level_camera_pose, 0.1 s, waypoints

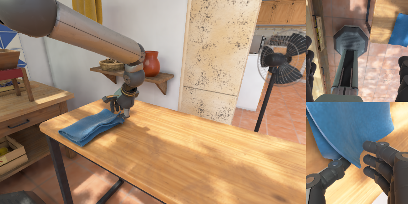R -145 335 666, -35 83 44, -52 -56 65, 18, tips 0 -18 144, 23 17 146, 0 17 146, -23 17 146. L -503 -153 848, 0 100 0, 85 0 -52, 126, tips 0 76 145, 23 -74 147, 0 -74 147, -23 -74 147. Camera 1154, 1 39 92, 100 -2 0
R464584416465583544448444565018t500500500i500500500m500500500r500500500 L374462462500600500585500448126t500500500i500500500m500500500r500500500

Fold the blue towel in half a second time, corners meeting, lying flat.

R464584416467585541447447567011t500503500i500497500m500497500r500496500
